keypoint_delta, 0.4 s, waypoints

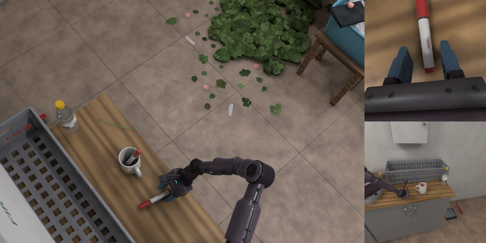R 12 1447 363, -62 71 -35, -49 0 87, 46. Camera 2378, 5 91 42, 100 -5 0

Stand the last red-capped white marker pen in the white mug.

R501506500481500537520500467
